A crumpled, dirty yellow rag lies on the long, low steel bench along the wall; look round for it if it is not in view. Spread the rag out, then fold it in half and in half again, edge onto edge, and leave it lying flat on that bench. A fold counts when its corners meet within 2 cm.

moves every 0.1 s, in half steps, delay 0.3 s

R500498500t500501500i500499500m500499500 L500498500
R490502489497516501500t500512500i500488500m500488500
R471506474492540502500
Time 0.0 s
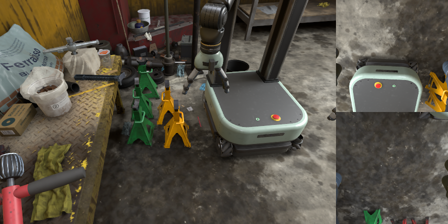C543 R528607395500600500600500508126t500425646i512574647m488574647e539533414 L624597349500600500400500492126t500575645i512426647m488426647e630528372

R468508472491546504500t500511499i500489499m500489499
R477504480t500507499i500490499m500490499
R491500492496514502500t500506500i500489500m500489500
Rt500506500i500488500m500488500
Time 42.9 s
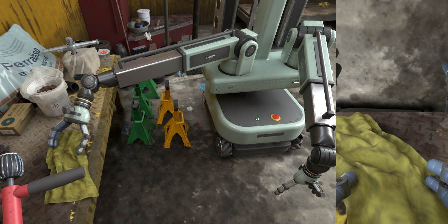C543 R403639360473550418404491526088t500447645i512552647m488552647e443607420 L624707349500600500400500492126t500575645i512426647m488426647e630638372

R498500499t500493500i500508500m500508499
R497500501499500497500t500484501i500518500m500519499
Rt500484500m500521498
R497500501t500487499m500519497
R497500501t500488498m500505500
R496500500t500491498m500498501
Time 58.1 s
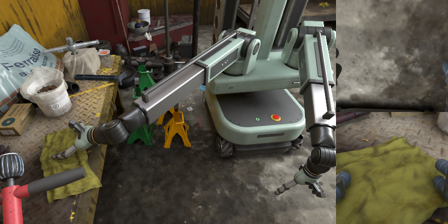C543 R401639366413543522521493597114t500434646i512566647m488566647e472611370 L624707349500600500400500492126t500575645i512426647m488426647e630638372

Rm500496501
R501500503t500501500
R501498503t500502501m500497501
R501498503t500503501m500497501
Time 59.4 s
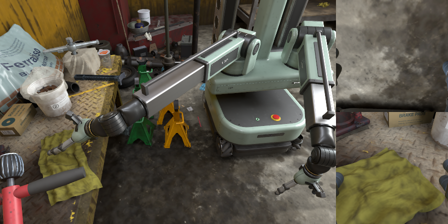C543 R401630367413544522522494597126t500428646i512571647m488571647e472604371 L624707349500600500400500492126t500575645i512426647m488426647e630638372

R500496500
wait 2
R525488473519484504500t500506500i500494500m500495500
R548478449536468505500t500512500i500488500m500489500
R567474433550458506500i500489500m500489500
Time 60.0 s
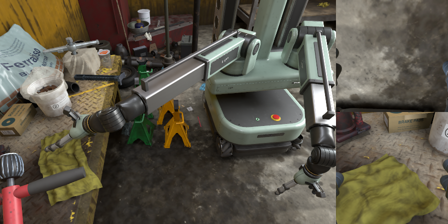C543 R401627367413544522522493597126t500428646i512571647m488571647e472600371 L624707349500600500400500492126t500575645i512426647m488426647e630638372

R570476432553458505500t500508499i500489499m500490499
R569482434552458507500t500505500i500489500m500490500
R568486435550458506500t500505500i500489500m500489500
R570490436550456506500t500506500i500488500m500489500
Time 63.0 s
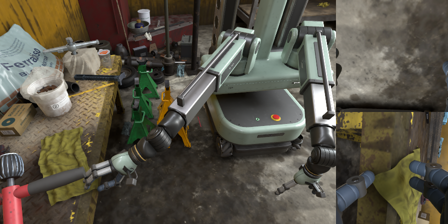C543 R436645327417540462463409483044t500469645i512529646m488530647e502617370 L624707349500600500400500492126t500575645i512426647m488426647e630638372

R509502505502500501500
hold
hold
hold
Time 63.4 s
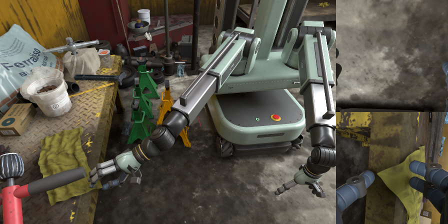C543 R439647329417540462463409483044t500469645i512529646m488530647e504619372 L624707349500600500400500492126t500575645i512426647m488426647e630638372

hold
R495502497
R489504496
R482504494
R480498495
R484488495
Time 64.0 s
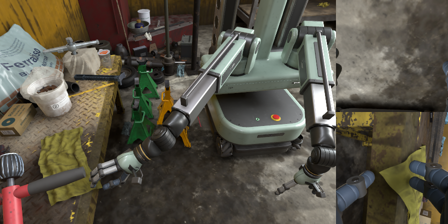C543 R439647329417540462463409483044t500469645i512529646m488530647e504619372 L624707349500600500400500492126t500575645i512426647m488426647e630638372

R492476498
R498468499
R500464500
R500462500
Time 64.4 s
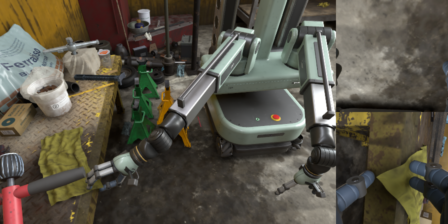C543 R436647328417541462463409483044t500469645i512529646m488530647e502619371 L624707349500600500400500492126t500575645i512426647m488426647e630638372

R500460500
R500460500
R502462501
R500470500
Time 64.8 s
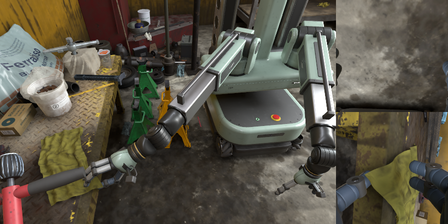C543 R436642328417540462463409483044t500469645i512529646m488530647e501615371 L624707349500600500400500492126t500575645i512426647m488426647e630638372

hold
hold
hold
hold
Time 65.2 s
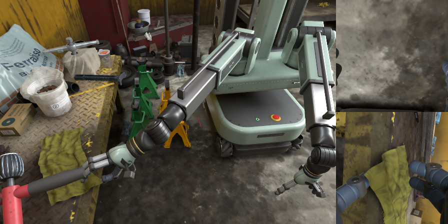C543 R436636328417540462463409483044t500469645i512529646m488530647e501610371 L624707349500600500400500492126t500575645i512426647m488426647e630638372

Rt500505500i500495500m500495500
R499500502
R496500502t500505500m500495500
R496500502t500505500i500496500m500495500
R496500502t500505500i500496500m500495500
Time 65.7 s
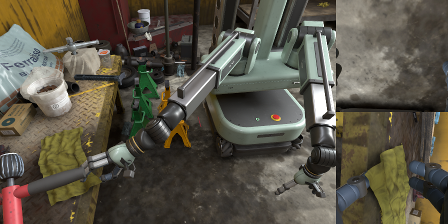C543 R436636328417540462463409483040t500471645i512528646m488528647e501609371 L624707349500600500400500492126t500575645i512426647m488426647e630638372

R496500502t500505500i500496500m500495500
R496502502t500505500i500496500m500495500
R499504502t500505500i500496500m500495500
R502504501t500505500i500496500m500495500
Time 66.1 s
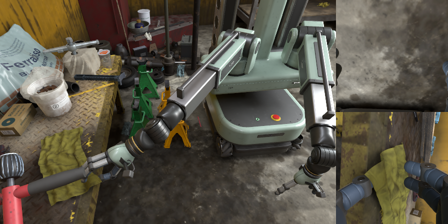C543 R435636328417540462463409483028t500477645i512523646m488522647e501610371 L624707349500600500400500492126t500575645i512426647m488426647e630638372

R503504502t500505500i500496500m500495500
R504504500t500505500i500496500m500495500
R504506500t500505500i500496500m500495500
R504506500t500505500i500496500m500495500
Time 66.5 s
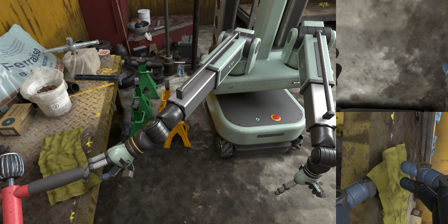C543 R435637328417540462463409483017t500483645i512518646m488517647e501611372 L624707349500600500400500492126t500575645i512426647m488426647e630638372

R503506502t500505500i500496500m500495500
R503504502t500505500i500496500m500495500
R503504502t500505500i500499500m500495500
Rt500505500i500501500m500495500
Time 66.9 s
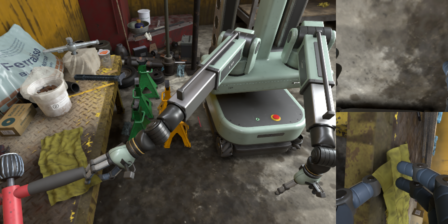C543 R435639328417540462463409483006t500489645i512514646m488511647e501612372 L624707349500600500400500492126t500575645i512426647m488426647e630638372

Rt500505500m500495500
Rt500505500m500494499
Rt500504498i500497499m500495498
Rt500513493i500490497m500488494
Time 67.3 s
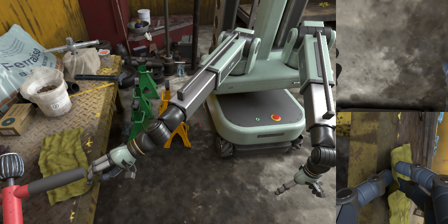C543 R436640329417540462463409483000t500494646i512512646m488507648e501613372 L624707349500600500400500492126t500575645i512426647m488426647e630638372

Rt500520488i500484494m500482491
Rt500522487i500485494m500480490
hold
hold
hold
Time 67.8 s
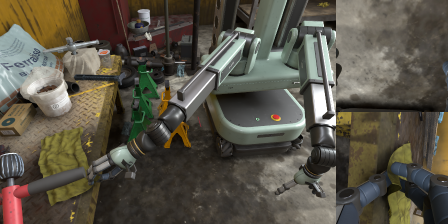C543 R436640329417540462463409483000t500496645i512506645m488506647e501613372 L624707349500600500400500492126t500575645i512426647m488426647e630638372

hold
hold
hold
hold
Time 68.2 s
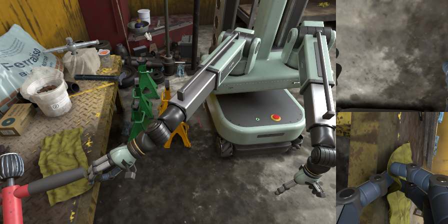C543 R436640329417540462463409483000t500496645i512506645m488506647e501613372 L624707349500600500400500492126t500575645i512426647m488426647e630638372

hold
hold
hold
hold
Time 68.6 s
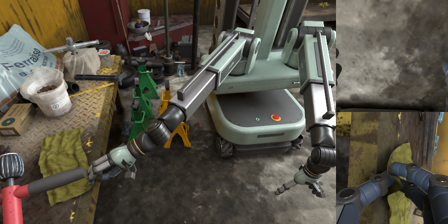C543 R436640329417540462463409483000t500497645i512506645m488506647e501613372 L624707349500600500400500492126t500575645i512426647m488426647e630638372

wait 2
R495450513471514490500
R487406527443526478500
R477382542420536470500
R471388553412538465500
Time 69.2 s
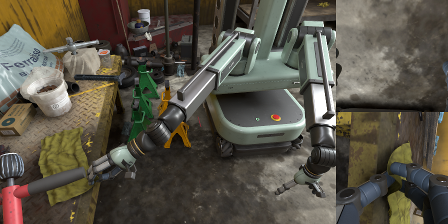C543 R436640329417540462463409483000t500497645i512506645m488506647e501613372 L624707349500600500400500492126t500575645i512426647m488426647e630638372

R465400563408538460500
R459410574403540455500
R455424585400540453500
R451438592398540452500
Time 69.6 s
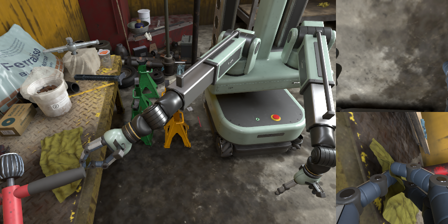C543 R433624334416538461451416524000t500497645i512506645m488506647e500601378 L624707349500600500400500492126t500575645i512426647m488426647e630638372

R447464599399540450500
R443490601401540447500
R441522605402540445500
R441546605408540444500
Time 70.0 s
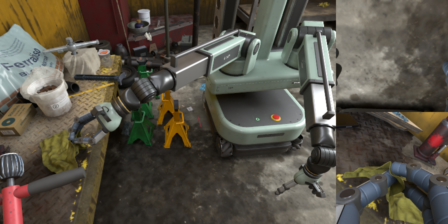C543 R425611348417538459445460573000t500497645i512506645m488505647e494590391 L624707349500600500400500492126t500575645i512426647m488426647e630638372

R449560595422538447500
R456564579438532455500
R468562558457526463500
R477556542471520471500
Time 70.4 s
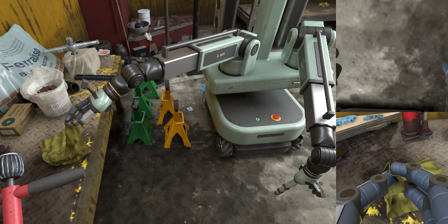C543 R416613365420540456462523589000t500498645i512506645m488505647e485591407 L624707349500600500400500492126t500575645i512426647m488426647e630638372

R487538527485512482500
hold
hold
hold
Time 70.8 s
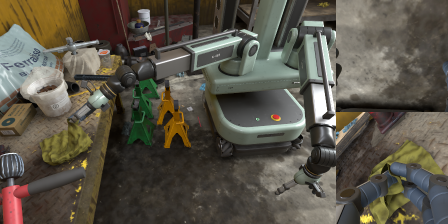C543 R409623376422545456486556582000t500498645i512506645m488505647e478597416 L624707349500600500400500492126t500575645i512426647m488426647e630638372

hold
hold
hold
R500498500
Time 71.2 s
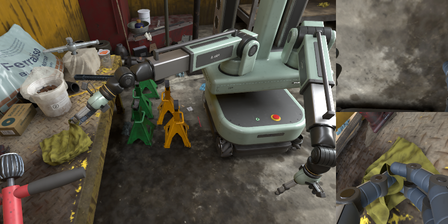C543 R409626378423547456490559580000t500498645i512506645m488505647e477598417 L624707349500600500400500492126t500575645i512426647m488426647e630638372

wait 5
R501498498498500499500
hold
hold
hold
hold
R500500504
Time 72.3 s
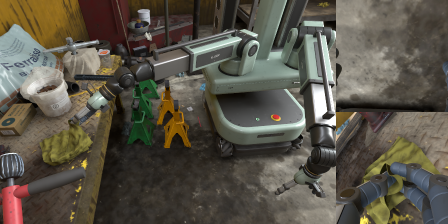C543 R408626377423547456490559580000t500498645i512506645m488505647e477598417 L624707349500600500400500492126t500575645i512426647m488426647e630638372

R496504507499498497500
R491516516497496494500
R485526521494494490500
R486534524495494488500
R486534524495494488500
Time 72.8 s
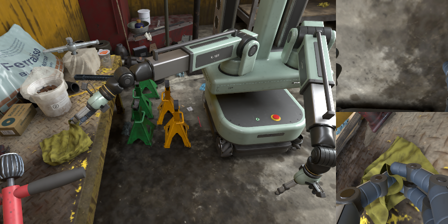C543 R408627378424547456490560580000t500498645i512506645m488505647e477599417 L624707349500600500400500492126t500575645i512426647m488426647e630638372

R489532519497496489500
R491526516498496492500
R495518509
hold
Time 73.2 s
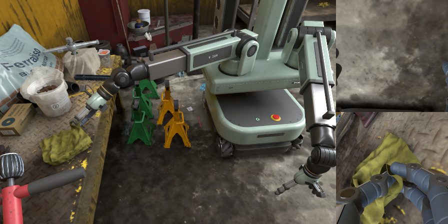C543 R406633382429551452492562578000t500498645i512506645m488505647e472601422 L624707349500600500400500492126t500575645i512426647m488426647e630638372

hold
hold
hold
hold
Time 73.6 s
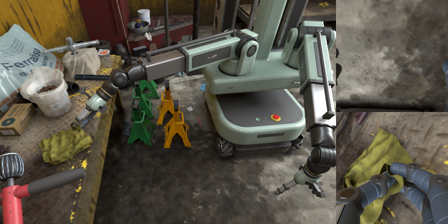C543 R405636383431552450492563577000t500498645i512506645m488505647e470604424 L624707349500600500400500492126t500575645i512426647m488426647e630638372

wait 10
R500494496
R502490492t500513492i500492496m500487493
R502490489t500500497i500501499m500499497
R502490492t500488500i500508501m500509499
R501492494t500485501i500510502m500511500
R501492494t500485502i500510502m500511500
Rt500493502i500505502m500506501
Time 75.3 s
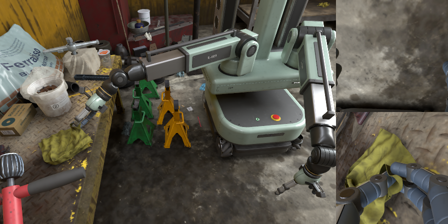C543 R405635382431552451492563577000t500497644i512506644m488505647e470603423 L624707349500600500400500492126t500575645i512426647m488426647e630638372

Rt500498501m500502501
R501496505t500501500
R503494511t500505498i500496499m500496499
R503494518t500507498i500494498m500494498
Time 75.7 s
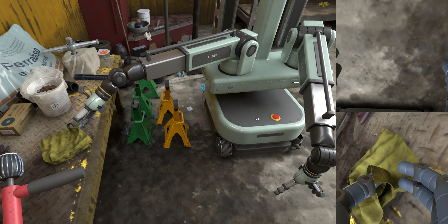C543 R405634381431552451492563577017t500482645i512516646m488516646e470602423 L624707349500600500400500492126t500575645i512426647m488426647e630638372

R504494521t500504499i500496499m500496499
R504494521t500497501i500502500m500502500
R505490519
R507470516m500503501
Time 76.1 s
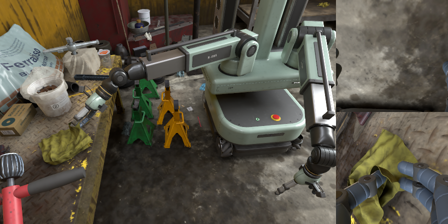C543 R405634383431552450492563577011t500486644i512514646m488514646e470602424 L624707349500600500400500492126t500575645i512426647m488426647e630638372

R513450510
R515434506
R517432503
R512450503
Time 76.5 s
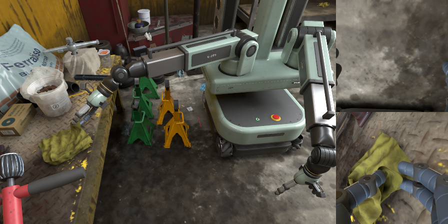C543 R406633386431552450492563577015t500483645i512515646m488515646e471601427 L624707349500600500400500492126t500575645i512426647m488426647e630638372

R508472502
hold
hold
hold
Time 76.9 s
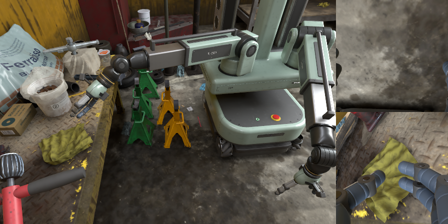C543 R408623387431553451492563577016t500483645i512516646m488516647e473593427 L624707349500600500400500492126t500575645i512426647m488426647e630638372

R493496480518480508500t500494500i500506500m500506500
R485494461539460516500t500482500i500518500m500518500
R477490440561438526500t500473500i500527500m500526500
R473488431570428531500m500523500
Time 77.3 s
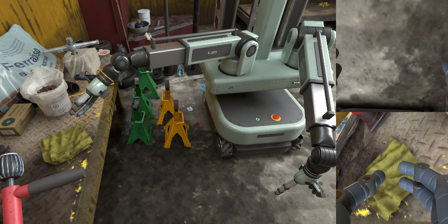C543 R408621387431553451492563577016t500483645i512516646m488516647e474592428 L624707349500600500400500492126t500575645i512426647m488426647e630638372

R473488431569428533500
R475490436563432530500
R480492447553444524500
R483492458542454520500
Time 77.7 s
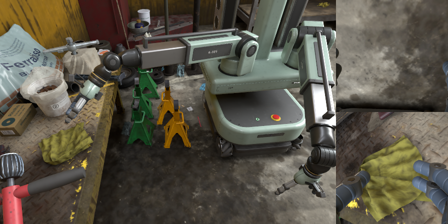C543 R405621379439559448462536585061t500460646i512538647m488538647e465588422 L624707349500600500400500492126t500575645i512426647m488426647e630638372

R490494473527470513500
hold
hold
hold
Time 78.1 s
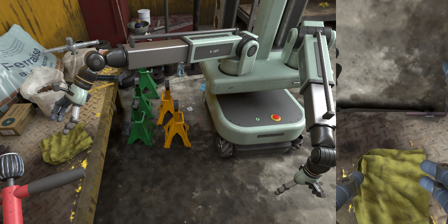C543 R402620370447568449431502573071t500455645i512543646m488544647e456582412 L624707349500600500400500492126t500575645i512426647m488426647e630638372

hold
R503528499
R502558501500502500500
R500582500
